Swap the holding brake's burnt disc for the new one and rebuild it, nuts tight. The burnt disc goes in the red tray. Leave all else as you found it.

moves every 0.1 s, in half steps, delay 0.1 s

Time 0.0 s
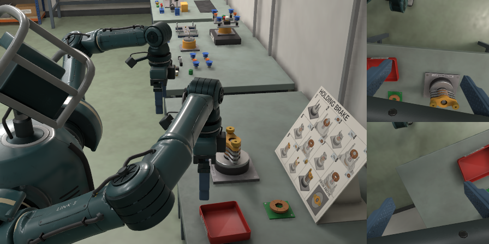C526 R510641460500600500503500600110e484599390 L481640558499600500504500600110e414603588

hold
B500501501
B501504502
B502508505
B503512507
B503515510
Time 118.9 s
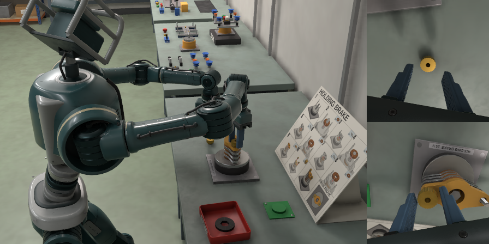C526 R540684577500600500439500580036e519625504 L522704632500600500402500522047e454653662

R500500500500562500500
R500500500500602500500
R500500500500608500500
R500500500500608500500
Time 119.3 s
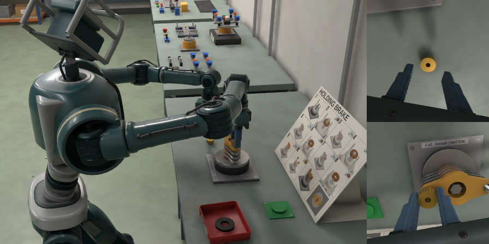C526 R540685577500600500496500600028e519625504 L522704632500600500402500522047e454653662

R500500500500608500500e498488502
R500500500500608500500
R500500500500608500500
R500500500502610500500
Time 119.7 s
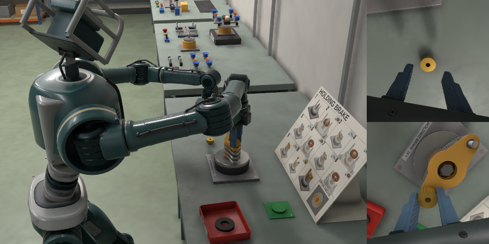C526 R540685577500600500570501571028e518623505 L522704632500600500402500522047e454653662

R500500500502610500500
R500500500500608500500
R500500500500608498500e496484500
R500500500500606498500
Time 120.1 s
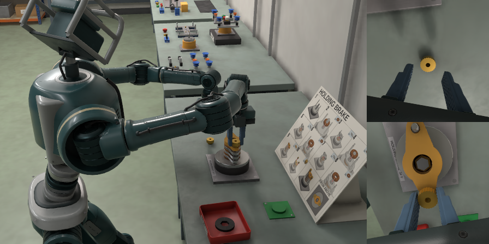C526 R540685577500600500600500498028e518621505 L522704632500600500402500522047e454653662

R500500500500608500500
R500500500500608500500
R500500500500610498500
R500500500500608498500e494478503
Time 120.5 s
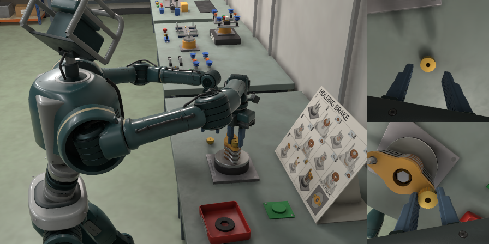C526 R540685577500600500567500426028e518618505 L522704632500600500402500522047e454653662

R500500500500608500500
R500500500500608500500
R500500500500608500500 L500504500
R500500500500608500500 L500518500
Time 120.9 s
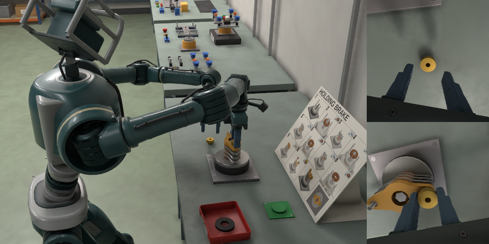C526 R540685577500600500492500400028e516615507 L522704632500600500402500522047e453653662

R500500500500608500500 L498534500
R500500500500608500500 L498540500
R500498500500608500500 L500540502
R500498500502608500500 L502534500
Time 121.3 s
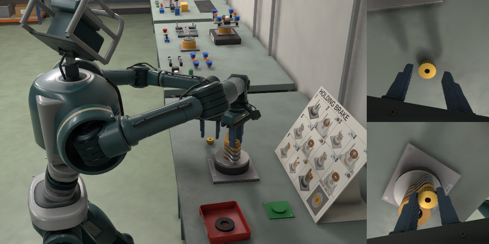C526 R540685577500600500422500437028e515612508 L522712633500600500402500522047e453657662

R500498500502602500500 L500530500
R500498500500564500500 L500516500
hold
R500498500500504498500
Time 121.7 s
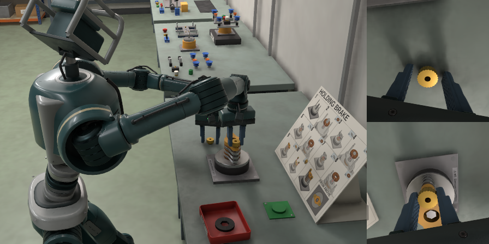C526 R540685577500600500402500481028e515610508 L522716632500600500402500522047e453658661

hold
hold
R500498500500454500510e500500498 L498500500500500500460
R500498500500408500509 L500500500500500500460
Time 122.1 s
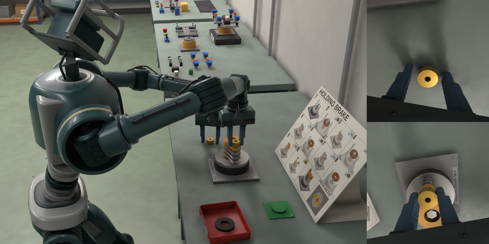C526 R540685577499600500405499468032e515610508 L522716632500600500402500522045e453658661

R500500500500394498500 L500500500500500500460
R500502500500392498500 L500500500500500500464
R500502500500392500500
R500500500500392500500
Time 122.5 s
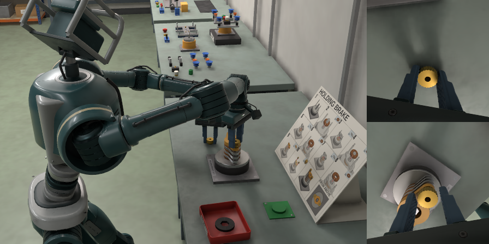C526 R540685577500600500458500409037e516614507 L522716632500600500402500522028e453658661

R500500500498392498500
R500502500498392498500 L500496500
R500502500500392500500 L500480500
R500500500500392502500 L500458500
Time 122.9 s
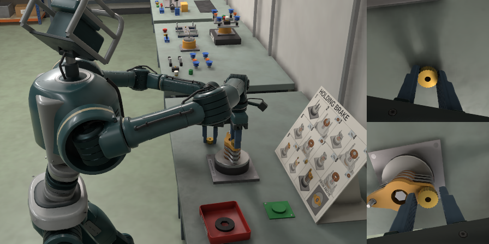C526 R540685577500600500537500407037e517617506 L522714632500600500402500522028e453658662

R500500498500392500500e502506498 L500434500e505466508
R498500500500392500500 L500414500
R500500500500392500500 L500402500
R500500500500392500500 L500400498
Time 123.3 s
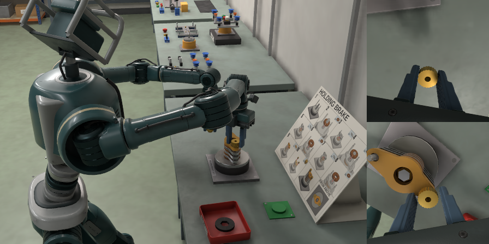C526 R540685577500600500593500463037e518619505 L522697633500600500402500522028e454650663

R500500500500394500500 L500410498
R500500500500392500500 L500422500
R500500500500392500500 L500442500
R500500500500390500500 L500460500e504470500
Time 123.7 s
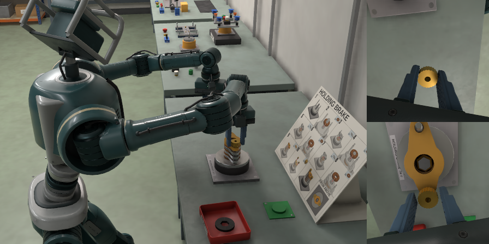C526 R540685577500600500591500542037e518622505 L522680633500600500402500522028e456643663

R500502500500392500500 L500480500e500478502
R500500500500392500500 Le500486502
R500500500500392498500e500500498
R500500500498392498500
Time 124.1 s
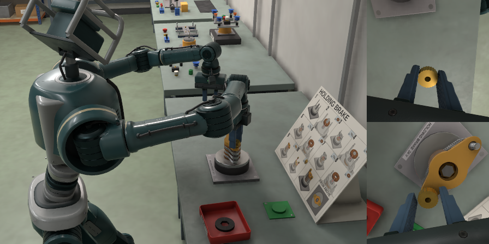C526 R540685577500600500532500595037e519624504 L522678633500600500402500522028e456640663

R500498500498392500500
R498502500500390502500
R500502500500392500500
R500500500500408500463
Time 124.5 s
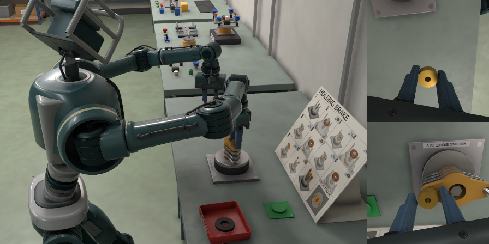C526 R540685577500600500453500588037e519625504 L522678633500600500402500522028e456639663

R500498500500482500500
R500500500500562500500
R500500500500602500500
R500500500500608500500
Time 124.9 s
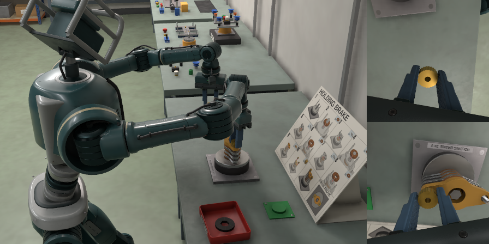C526 R540685577500600500477500597028e519625504 L522678633500600500402500522028e456639663

R500500500500608500500e498488502
R500500500500610500500
R500500500500608500500
R500500500500608500500
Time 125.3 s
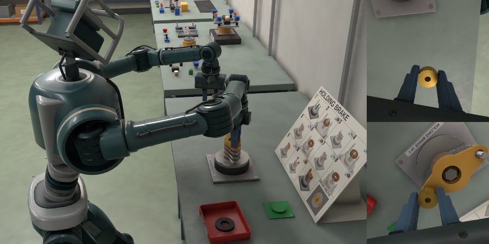C526 R540685577500600500554500584028e519623505 L522678633500600500402500522028e456639663

R500500500500608500500
R500500500500610500500e496484500
R500500500502608500500
R500500500500608500500
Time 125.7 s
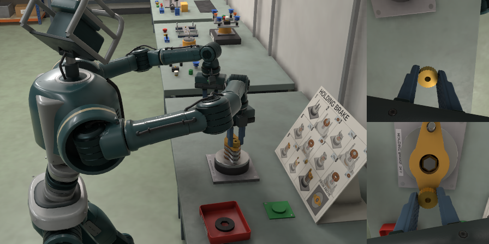C526 R540685577500600500598500518028e518621505 L522678633500600500402500522028e456639663

R500500498500608500500
R500500500500608500500
R500500500500610500500
R498500500500608500500
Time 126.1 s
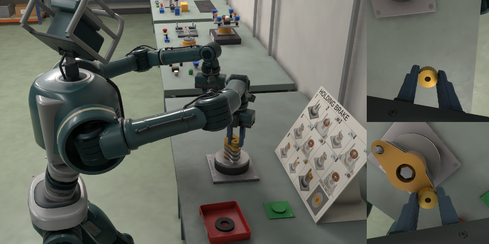C526 R540685577500600500580500441028e518619505 L522678632500600500402500522028e456639663

R498500500500608500500
R498500500500608500500e494480503
R498500500500606500500
R500500500500608500500
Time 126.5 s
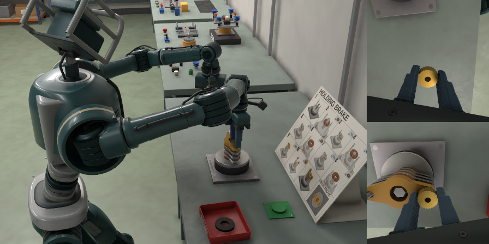C526 R540685577500600500512500401028e517616506 L522678633500600500402500522028e456639663

R500500500500608500500
R500498500500608500500
R500498500500608500500
R500498500502608500500
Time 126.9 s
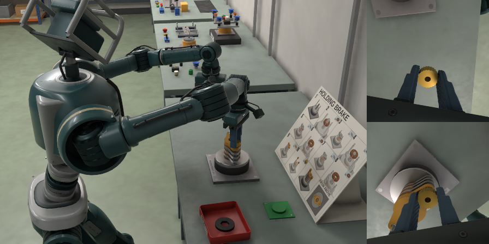C526 R540685577500600500436500423028e516613507 L522678633500600500402500522028e456639663

R500498500502608500500
R500498500500600500500
R500498500500562500500e494484505
R500498500500522500500
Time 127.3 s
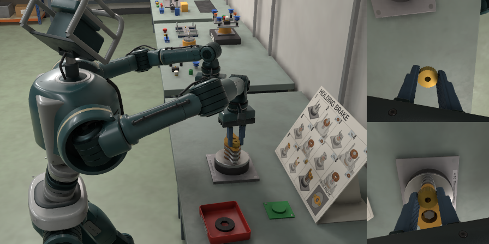C526 R540685577500600500402500479028e515610509 L522678632500600500402500522028e456639663

hold
hold
R500498500500500500519
hold
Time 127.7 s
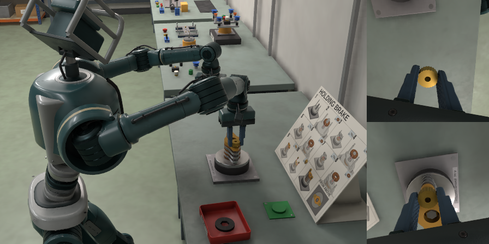C526 R540685577500600500402500481028e514610509 L522678632500600500402500522028e456639663

hold
hold
R500498500
R500480500
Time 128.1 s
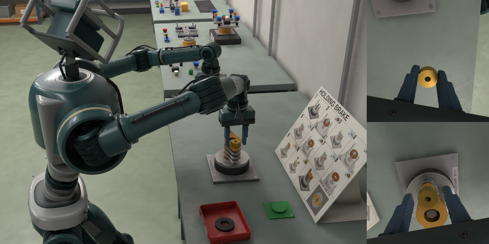C526 R540685577500600500402500481047e514609509 L522678633500600500402500522028e456639663

R500460498
R501452488500490500500
R502456476500478500500 L502500496500498500500
R504474452500458500500 L510500481500488500500
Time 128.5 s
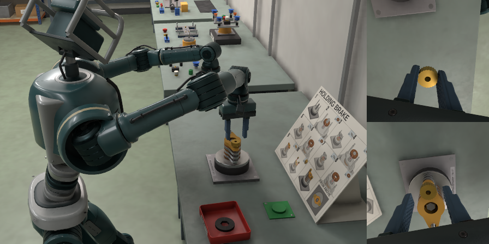C526 R540676575500600500404500473047e513605505 L522678632500600500402500521028e456639663

R508488428500438500500 L520500460500474500500
R510498412500426500500 L532498434500458500500
R510498409500422500500 L540498413500444500500
R509498420500430500500 L544500403500438500500
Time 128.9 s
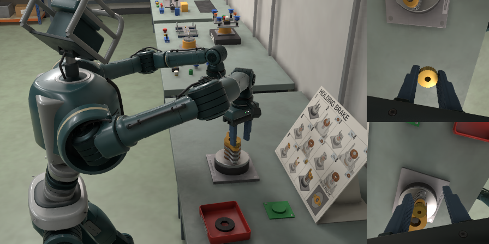C526 R542674557500600500430500428047e514606487 L528678619499600500400499491028e465640654

R508498436500442500500 L544500405500438498500
R506500454498458500500 L539500419500446498500
R503500470498474500500 L530502436500458498500
R501500486500486500500 L519512462500474498500
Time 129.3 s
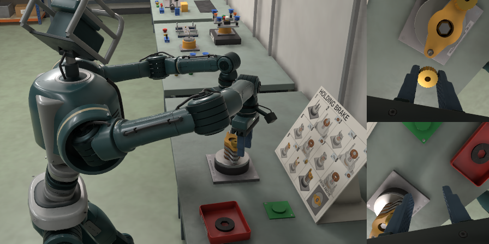C526 R544674546500600500458500409047e513608477 L537678601499600500412500453028e475639640

R500500496 L510520483500488498500
L503516494498496500500
hold
hold
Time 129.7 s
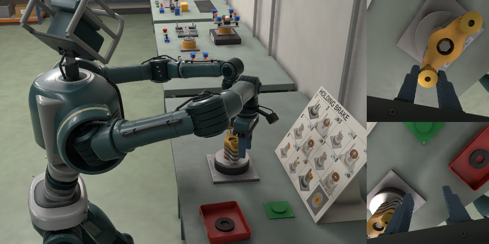C526 R544674546500600500460501409047e513608477 L538681599500600500415500448028e476641638

hold
hold
hold
R500502500
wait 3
L500506502
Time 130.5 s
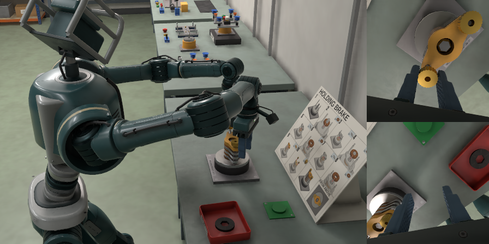C526 R544674546500600500459500409047e513608477 L538681599500600500415500448028e476641638

L500512502
L500516500
L500514500
L500514500
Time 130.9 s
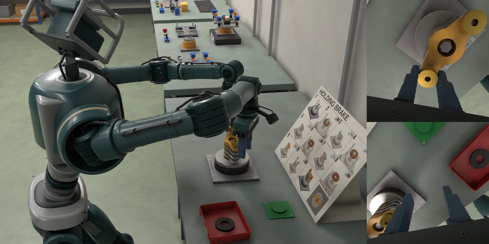C526 R544674546500600500459500409047e513608477 L538684599500600500415500448028e475643638

L500512500
hold
L500506502
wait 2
L500506502502544500500
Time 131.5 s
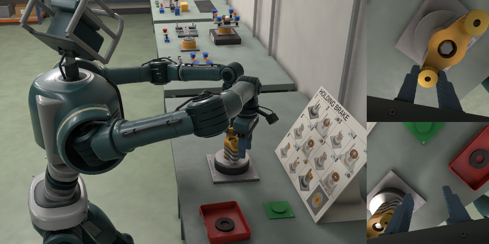C526 R544674546500600500459501409047e513608477 L538685599500600500414500448028e475643638

L500506502502588500500e500494502
L500506502502606500500
L500506502502608500500
L502506502502608500500e500494502
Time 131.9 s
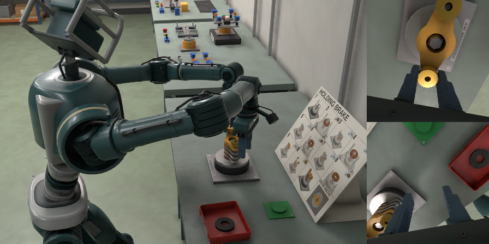C526 R544674546500600500459501409047e513608477 L538685599500600500400500508028e475642639

L502506502502606500500
L502506502502608500500
L502506502502610500500
L502506502502608500500e500490502
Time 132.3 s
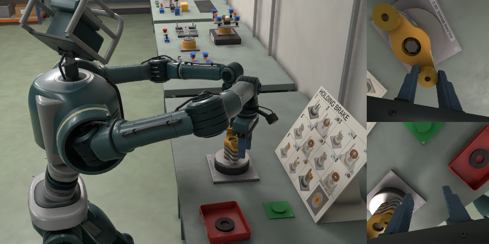C526 R544674546500600500459501409047e513608477 L538685599500600499436500577028e475641639

L504506500502608500500
L504506500502608498500
L504506500502608498500
L504506500502608500500
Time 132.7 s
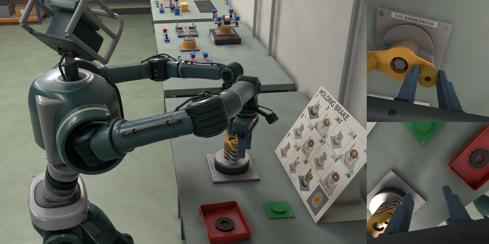C526 R544674546500600500459501409047e513608477 L538685599500600499511501599028e475640639

L504506500502608498500e502490500
L504506498502608498500
L504506498502610498500
L502506498502610498500
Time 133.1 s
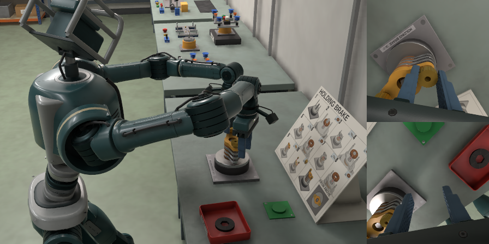C526 R544674546500600500459501409047e513608477 L538685599500600499579501561028e475638640

L502506498502608498500
L502506498502608498500
L502506498502608500500e500492500
Re498494504 L502506498502608500500
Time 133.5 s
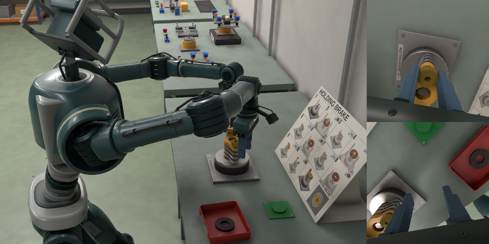C526 R544674546500600500459501409047e513609477 L538685599500600500599500486028e475638639

L502506498500608500500
L500506498500610500500
L500506498502608500500
L500506498500608500500
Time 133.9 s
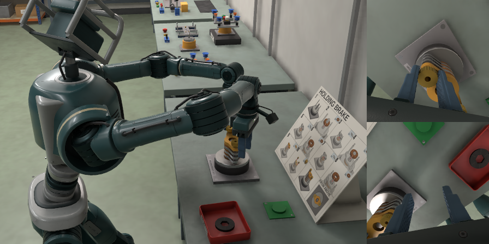C526 R544674546500600500459501409047e513607477 L538685599500600500558500419028e475637639

L500506498500608500500
L500506500502610500500
L500506500502602500500e498498502
L500506500502564500500
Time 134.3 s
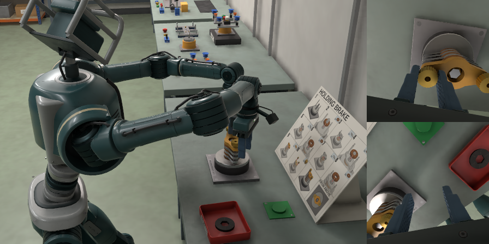C526 R544674546500600500459501409047e513607477 L538685599500600499482499402028e475637639

hold
hold
hold
L500506500500456500510
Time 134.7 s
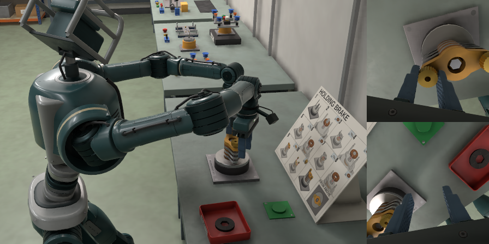C526 R544674546500600500459501409047e513607477 L538685599500600499465499406028e475637639

L500506500500412500509
Re500500500 L500504500500396500500e500498500
L500498500500394498500
L500498500500392498500
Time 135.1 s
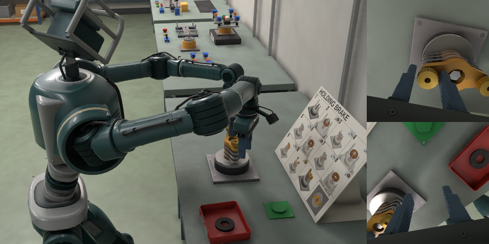C526 R544674546500600500459500409047e513607477 L538686599500600499526499403037e475637640

L500500500500392500500
L500500500500394502500e500498498
L500500500500394500500
L500498500500394500500
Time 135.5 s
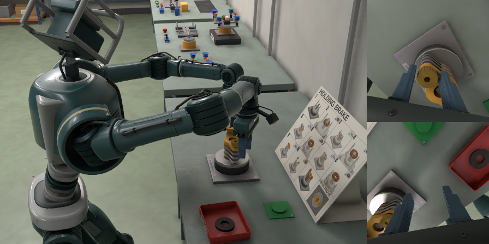C526 R544674546500600500459500409047e513607477 L538686599500600500588500452037e475638639

L500500500498394500500
L500500500498394500500
L500500500500394500500e500496500
L500500500500394500500
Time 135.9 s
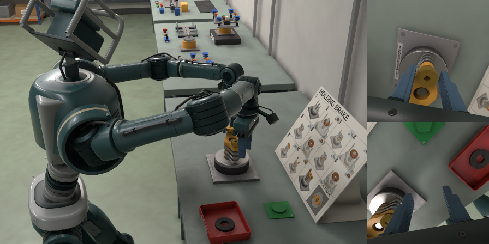C526 R544674546500600500459500409047e513607477 L538686599500600500595500530037e475638639

L500498500500394500500
L500498500498392500500
L500500500500394500500
L500500500500394500500
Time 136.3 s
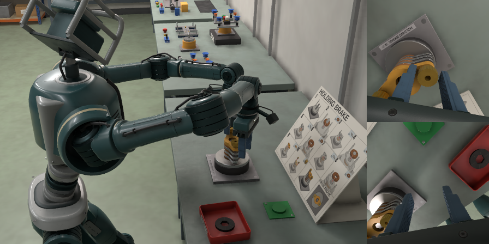C526 R544674546500600500459501409047e513608477 L538685599500600500545500589037e475639639

L500500500500392500500e500502498
L500500500500392500500
L500500500498394498500
L498502500498394498500e497502506
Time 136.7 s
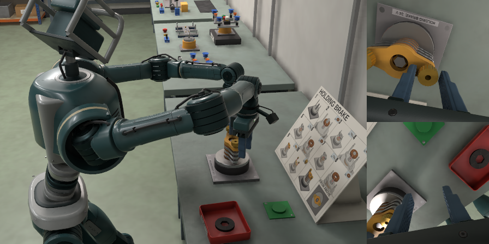C526 R544674546500600500459500409047e513607477 L538685599500600500467500594037e475641639

L500500500500392500500
L500498500500394500500
L500498498498394500500
L500500500498394500500
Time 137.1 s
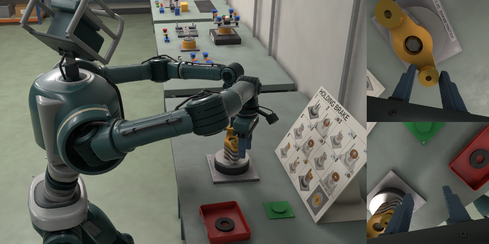C526 R544674546500600500459501409047e513607477 L538685599500600500409500542037e475641639

L500500500500394500500e500504498
L500500500500392500500
L500500500500408498463
L500500500500484500500e498498502
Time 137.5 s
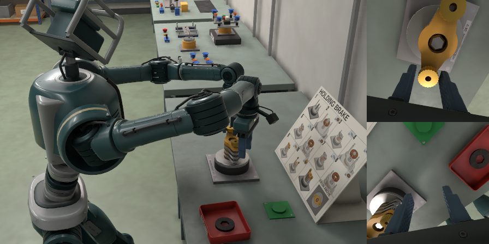C526 R544674546500600500459501409047e513607477 L538685599500600500406500465036e476643638

L500500502500562500500
L500500502500600500500
L500500502502608500500
L502500502502608500500e500490502
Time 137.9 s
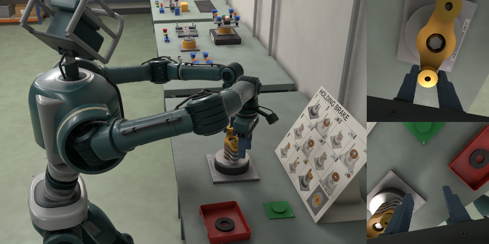C526 R544674546500600500459501409047e513607477 L538685599500600500400500508029e475642639

L502500502502608500500
L502500502502604500500
L502500500502606500500
L502500500502608500500e500492500
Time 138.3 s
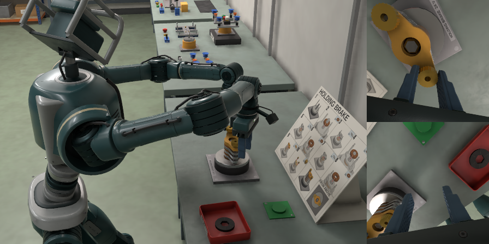C526 R544674546500600500459501409047e513607477 L538685599500600500436500577029e475641639

L502500500502606500500
L504500500502608500500
L504500500502608500500
L504500500502608500500e502486498
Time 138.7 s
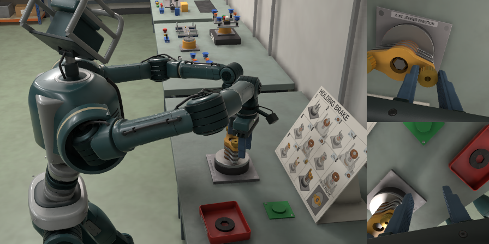C526 R544674546500600500459501409047e513607477 L538685599500600499511501599029e475640639

L504500500502606498500
L504500498502606498500
L502500498502606498500
L502500498502606498500
